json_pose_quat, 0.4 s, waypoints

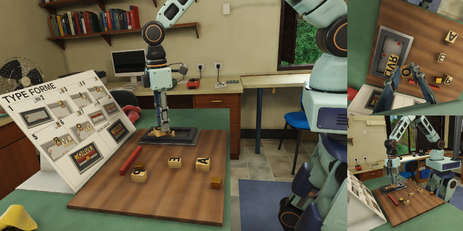R 524 171 976, 0 0 -100, -68 73 0, 33. Base. Camera 188 792 1241, 40 -85 -33, -91 -40 -9
{"arm": {"position": [0.524, 0.171, 0.976], "rotation": [0.003, -0.368, 0.930, 0.001], "gripper": 0.033}, "base": [0.000, 0.000, 0.000]}

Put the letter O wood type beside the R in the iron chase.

{"arm": {"position": [0.483, 0.118, 0.971], "rotation": [-0.001, -0.098, 0.995, 0.001], "gripper": 0.024}}
